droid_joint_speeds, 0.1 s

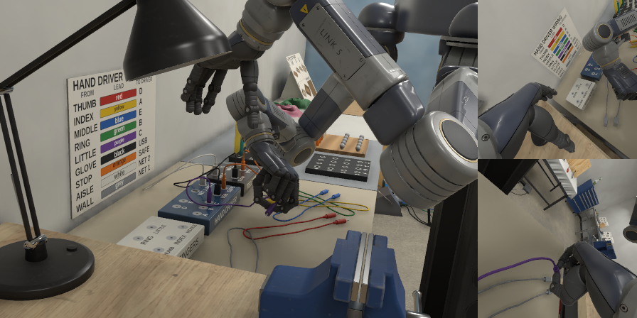R joints 19 37 -57 97 71 -92 -86, 365 48 115, 24 26 -93, -73 68 0, 1, tips 18 35 106, 18 57 108, 7 45 63, -10 42 57, -22 42 51. L joints 47 78 -49 99 86 -93 -9, 480 168 338, 5 2 -100, -59 81 -2, 96, tips 15 12 123, 21 -106 124, 4 -106 125, -13 -107 122, -28 -104 102. Torso joints 598. Base. Camera 588 975 500, -16 -95 -28, -99 14 6

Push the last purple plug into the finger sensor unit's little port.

[-0.11, 0.12, 0.18, -0.14, -0.29, 0.07, 1.12, 1.00, 0.000, 0.000, 0.000, 0.000, 0.000, 0.000, 0.000, 0.000, 0.000, 0.004, 0.017, -0.008, 0.000, 0.000, 0.000, 0.00, 0.00, 0.00, 0.00, 0.00, 0.00, 0.00, 0.00, 0.000, 0.000, 0.000, 0.000, 0.000, 0.000, 0.000, 0.000, 0.000, 0.000, 0.000, 0.000, 0.000, 0.000, 0.000, 0.000, 0.000, 0.000, 0.00]
